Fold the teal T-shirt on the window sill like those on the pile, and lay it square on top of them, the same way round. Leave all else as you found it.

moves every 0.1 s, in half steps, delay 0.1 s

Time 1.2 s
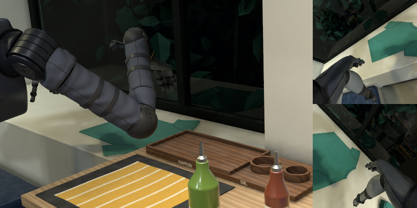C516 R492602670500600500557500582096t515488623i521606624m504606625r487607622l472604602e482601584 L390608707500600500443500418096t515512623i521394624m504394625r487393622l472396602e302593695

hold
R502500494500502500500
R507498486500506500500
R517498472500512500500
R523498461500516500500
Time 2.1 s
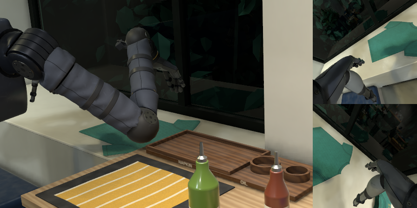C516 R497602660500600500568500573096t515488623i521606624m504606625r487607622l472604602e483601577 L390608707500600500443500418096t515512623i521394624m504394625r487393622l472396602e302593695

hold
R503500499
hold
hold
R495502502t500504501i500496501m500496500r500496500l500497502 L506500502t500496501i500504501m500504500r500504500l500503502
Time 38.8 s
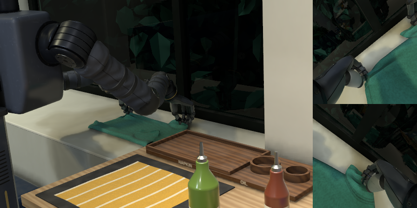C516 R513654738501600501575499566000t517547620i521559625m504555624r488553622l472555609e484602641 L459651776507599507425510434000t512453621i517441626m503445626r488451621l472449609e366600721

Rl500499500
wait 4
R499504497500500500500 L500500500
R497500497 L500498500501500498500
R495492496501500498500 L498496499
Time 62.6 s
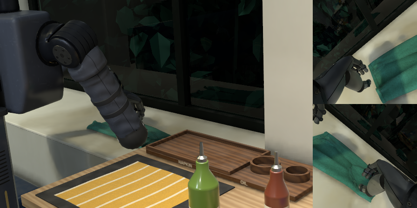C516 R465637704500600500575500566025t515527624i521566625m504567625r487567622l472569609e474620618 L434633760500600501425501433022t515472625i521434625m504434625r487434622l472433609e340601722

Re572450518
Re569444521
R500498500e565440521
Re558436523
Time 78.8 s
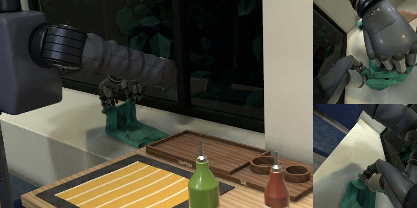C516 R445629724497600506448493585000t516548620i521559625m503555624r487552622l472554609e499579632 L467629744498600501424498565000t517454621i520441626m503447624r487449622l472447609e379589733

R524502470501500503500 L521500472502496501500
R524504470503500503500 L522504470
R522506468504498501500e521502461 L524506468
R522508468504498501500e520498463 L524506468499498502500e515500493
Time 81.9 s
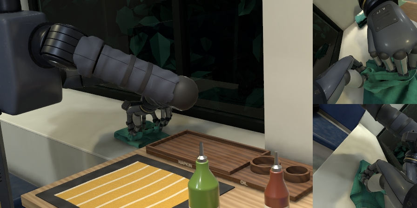C516 R470646691490598517449480583000t516548620i521559625m504556624r487554622l472556609e510585590 L492646712495600503419494558000t517454622i520441626m504446624r487448622l472446609e398596718

R503500499496500499500t499478504i500508500m500510501r500509500l500507500 L503500497499500497500t498520503i500491500m500488501r500492500
R501500498496500499500t500488502i500506501m500505501l500506500 L501502496499500497500t499512502i500494501m500494501r500495499l500494500
R501500498t500496500 L501502496t500504500m500499500l500497500
R501500498497500497500t500501500 L503500497498502499500
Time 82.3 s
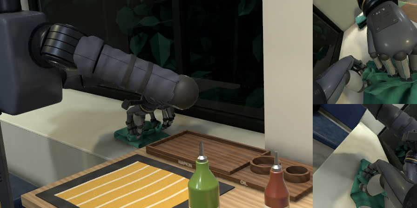C516 R471646691491598515448482584023t515528624i521566625m504566625r488564621l472565609e511584591 L492646711496600503419495558023t515472624i521434625m504433625r487436622l473433609e398596717

R503500499i500499500 L503500497t500499500m500501500
R503500499496500499500e505490504 L503502497499502497500
R507500494496502499500 L505502491
R510500489497502497500 L509502486
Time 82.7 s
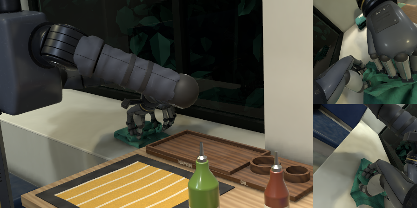C516 R471646690492599512448486584024t515527624i521566625m504567625r487567622l472569609e511583592 L493646710497600502420497560025t515473624i521433626m504433625r487433621l473431609e399596717

R512502485496502499500 L513502483499500497500
R512502485496500499500 L513502483499502497500
R512502485494500498500 L512502485
R512502485495502496500 L512502485498500499500
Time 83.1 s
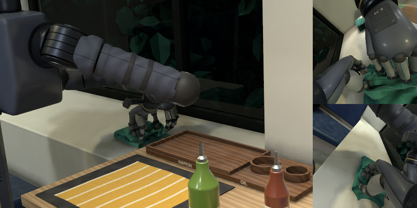C516 R473646688494599510449488585024t515527624i521566625m504567625r487567622l472569609e512582590 L495647708498600501420498560025t515473624i521433626m504433625r487433621l473431609e401596715

R512502485497502497500 L512502485499500497500
R512502485496500499500 L513500483499502497500
R511502487496500499500 L513502483499502497500
R511502487494502498500 L512502485
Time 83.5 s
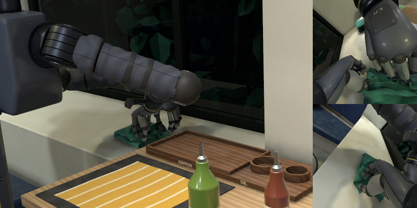C516 R476647684496600507449492586024t515527624i521566625m504567625r487567622l472569609e513580588 L498647704499600500421500561025t515473624i521433626m504433625r487433621l473431609e403596713

R510502484494502498500 L510502484499502497500
R512502485497500497500 L513500483
R512502485497500497500 L513502483498500499500
R512502485496502499500 L512502485498500499500
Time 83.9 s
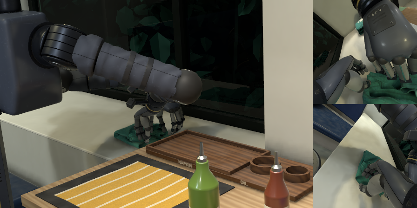C516 R479647681498600504450496586024t515527624i521566625m504567625r487567622l472569609e513579586 L501648700501600499421501562025t515473624i521433626m504433625r487433621l473431609e405596711

R512502485496502499500 L512502485497502497500
R511500487497502497500 L511500487
R507488494497500497500 L506488489
R503476499 L501476496
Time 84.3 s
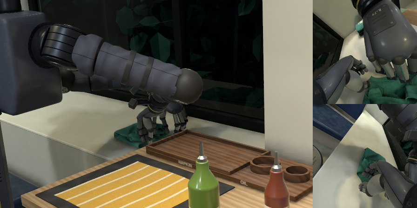C516 R481648678500600501451499587024t515527624i521566625m504567625r487567622l472569609e513578583 L504648697502600497422503562025t515473624i521433626m504433625r487433621l473431609e407596709

R500472500 L500470500
R500474500 L499470502
R500472500 L500472500
R500472500 L500472500
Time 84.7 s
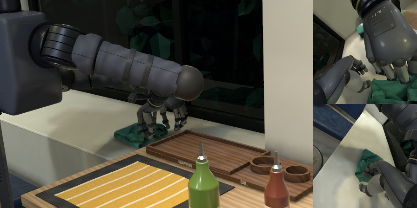C516 R482643678501600500451500587024t515527624i521566625m504567625r487567622l472569609e514576583 L504643697503600497422504562025t515473624i521433626m504433625r487433621l473431609e407595710

R500472500 L498470499e499488515
R498474499 L497472501
R498484499 L500484500
R500494500
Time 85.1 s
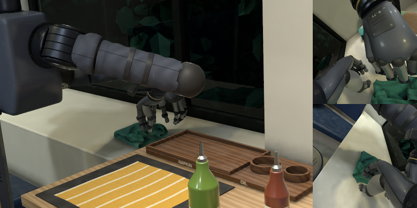C516 R482637678500600501451500587024t515527624i521566625m504567625r487567622l472569609e515574582 L504637697502600498422503562025t515473624i521433626m504433625r487433621l473431609e407593712

hold
hold
R495500507 L494498504
R493500512 L490498511499502497500
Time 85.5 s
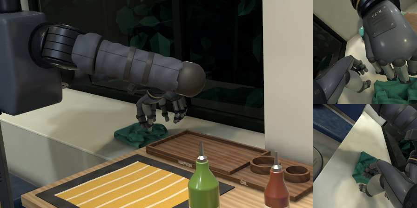C516 R482636678500600500451500587024t515527624i521566625m504567625r487567622l472569609e515573582 L504636697502600497422503562025t515473624i521433626m504433625r487433621l473431609e407593712

R489500519498498499500 L485500518
R484500526496496499500e501498537 L479502522499504497500
R478500530494496498500 L473500526497504497500
R474500535495496496500 L469500533495504496500
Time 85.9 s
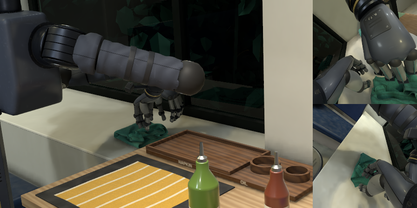C516 R479636682501600499449502586024t515527624i521566625m504567625r487567622l472569609e515574587 L500636700504600496423506564025t515473624i521433626m504433625r487433621l473431609e404594715

R474500537497496497500 L468500535495506496500
R474500537497496497500 L469500533497506497500
R475498538495496496500 L469500531497506497500
R474498535494496498500 L469500531497506497500
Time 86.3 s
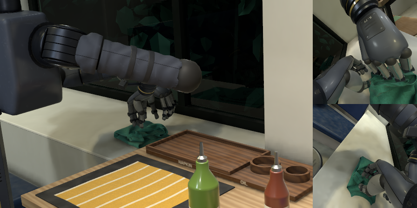C516 R473636690504600495447506584024t515527624i521566625m504567625r487567622l472569609e514575598 L493636708507600493426510567025t515473624i521433626m504433625r487433621l473431609e397596719

R474500535496496499500 L469500531497506497500
R474502535495496496500 L471500532497506497500
R474502535495496496500 L472502530495506496500
R474504535497494497500 L469506531497504497500
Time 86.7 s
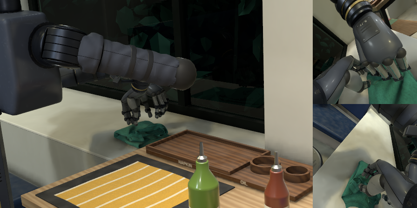C516 R468636698506599491444511582024t515527624i521566625m504567625r487567622l472569609e511575609 L487636714510599491430513570025t515473624i521433626m504433625r487433621l473431609e392597722

R472510537497494497500e481498551 L469512533497504497500
R471516538495496496500 L469520533496506499500
R473524533494496498500 L472528530494506498500
R478530526496496499500 L478532524497506497500
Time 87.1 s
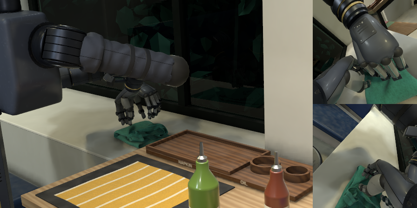C516 R462639706509599488442515580024t515527624i521566625m504567625r487567622l472569609e507576621 L480639721512599487433517572025t515473624i521433626m504433625r487433621l473431609e387598724

R488532515 L487536512499504497500
R496532505499498497500 L495536502499502497500
R500534500 L500534500
R500532500 L502530501
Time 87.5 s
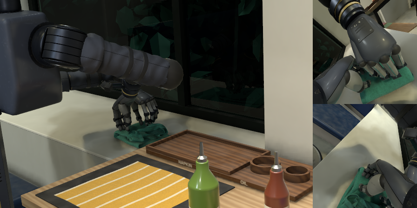C516 R460646708510599486440517578024t515527624i521566625m504567625r487567622l472569609e502579626 L478647723513598485435520573025t515473624i521433626m504433625r487433621l473431609e385599723

R500524500 L500524500
R501516498502500501500t500497500i500503500m500502500r500503500l500502500 L500518500t500502500i500498500m500498500r500498500l500498500
R501510496504500501500 L501508496503500503500
R504504495505500504500t500495500i500505500m500504500r500504500l500504500 L504504495505500504500t500505500i500496500m500496500r500496500l500496500
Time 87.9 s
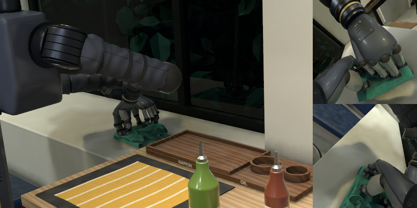C516 R460650708510599487440516578025t515527624i521567625m504567625r487568622l472570609e501582626 L478651724513598485435520573025t515473624i521433626m504433625r487432621l473430609e387600721

R504502495t500495500i500506500m500505500r500503500 L505502493505500504500t500506500i500495499l500496500
R507502494503500503500t500493500i500507500m500506500r500504500l500504500 L505502493505500504500t500506500i500495499m500497500r500497500
R505502493503500503500t500492500i500508500m499507500r500504500l500504500 L504502495505500504500t501508500i500493500m500496500r500496500l500496500
R505502493503500503500t500491500i500508500m499508500r500504500l500504500 L506502496503500503500t501508500i500493500m500495500r500496500l500496500
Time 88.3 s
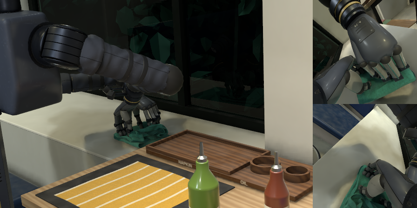C516 R460651707508599490440513579033t515523624i521571625m504571625r487572622l472574609e502583623 L479651722511599489434515574033t514477624i521429625m504429625r487429621l472426609e388600721

R504502495503500503500t500492500i500508500m499507500r500504500l501504500 L506502496501500503500t501509500i500492500m500495500r500496500l500496500
R504502495t501491500i500509500m500508500r500505500l501505500 L504502495503500503500t501509500i500492500m500495500r500496500l500496500
R504502495502500501500t501495500i500508501m500507501 L503502497t500509500i500493500m500496500r500496500l500496500
R504502495504500501500i500508501m500508501r500505500l500505500 L504502495501500503500t500511500i500493500m500495500r500495500l500495500
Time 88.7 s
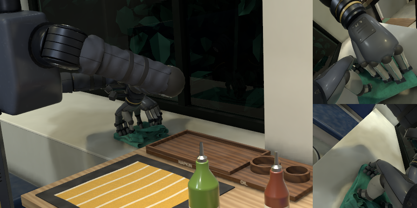C516 R461651706506599492439510579051t515513624i521579625m503579625r487577622l473579610e503583621 L480651721508599491434512574046t515484624i521421625m504424625r487424621l472422610e389599721

R504502495t500500501m500506501 L504502495501500503500r500496500
R504502495501500503500t499498500i500506500m500506500r500505500l500505500 L504502495t500510500i500494500m500495500r500495500l500495500
R503502497t499498500m501505500 L503502497502500501500i500497500r500496500
R503502497502500501500t500496500i501506499m501506500r500505500l500504500 L503502497504500501500t501509500m500495500r500495500l500495500
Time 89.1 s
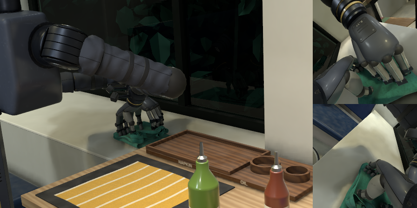C516 R462651705504600494439507579061t515511624i521587626m504587625r487583622l473586610e504584618 L481651720506600493434510574062t515493624i521413625m504418625r487418621l472415610e390599720

R504502495t500496500r500503500 L504502495i500501500m500496500
R504502495t500494500i501506499m500505500r500504500l500504499 L504502495t501508500i500499501m500494500r500495500l500496499
R504502495499500502500t500494500i500504500r500503500 L503502497499500502500i500498501m500496500
R504502495501500503500t500491500i500505500m500505500r500505500l500504498 L503502497501500503500t500507499i500495500m500495500r500495500l500496499
